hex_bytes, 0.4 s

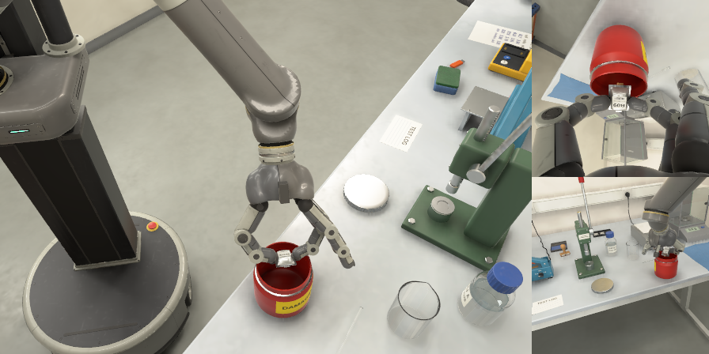R 35 639 366, 9 81 -58, 99 -2 12, 27, tips 0 -28 158, 30 101 173, 0 22 160, -30 101 173. Camera 768, 0 75 66, 100 0 0

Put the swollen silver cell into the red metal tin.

85981089B80563C7F9EB5800800800800800800800800800800800800
